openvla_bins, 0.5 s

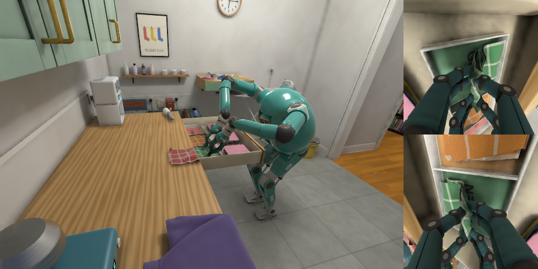R 51 70 1254, -45 88 13, 79 33 52, 0, tips 0 -15 146, 12 0 147, -12 2 147. L 72 104 1188, -53 74 41, -84 -41 -34, 0, tips 0 11 145, 12 -3 147, -12 -4 147. Base. Camera 1433, 3 -90 -44

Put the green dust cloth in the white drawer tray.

142 134 135 126 124 135 0 128 128 128 128 128 128 128 128 128 141 134 135 128 125 134 0 128 128 128 128 128 128 128 128 128 128 128 128
